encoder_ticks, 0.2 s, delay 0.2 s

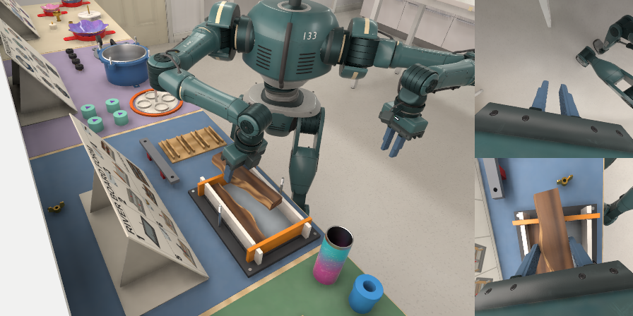R joints 88 16 -91 83 -88 102 14, 455 -66 102, -16 -19 -97, -80 60 1, 56. L joints 103 83 -93 130 -82 97 -7, 322 329 169, 0 0 -100, -82 -58 0, 22. Torso joints 355. Base. Camera 1130 55 733, -75 -14 -65, -22 97 5
3045,2230,1011,2993,1049,3205,2212,56,3220,2996,992,3530,1110,3147,1963,22,355,0,0,2048

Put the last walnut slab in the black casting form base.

3033,2112,1009,2850,1050,3200,2271,46,3221,2996,992,3530,1110,3147,1963,22,355,0,0,2048
